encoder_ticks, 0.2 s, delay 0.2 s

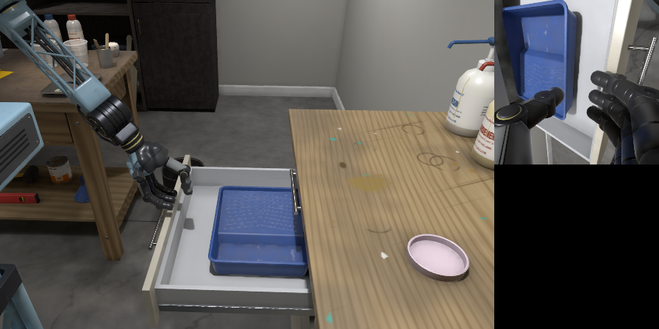R joints -26 78 -39 125 146 13 136, 488 -253 785, 0 -53 -85, 0 85 -53, 36, tips 0 -30 176, 30 28 178, 0 29 178, -30 28 178. Torso joints 662. Camera -374 -472 1443, 84 2 -54, 3 -100 1
1753,2936,1602,3466,3713,2194,3594,36,0,-30,176,30,28,178,0,29,178,-30,28,178,662

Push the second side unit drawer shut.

1739,2930,1611,3469,3720,2182,3600,26,0,-25,176,30,24,178,0,23,178,-30,23,178,662
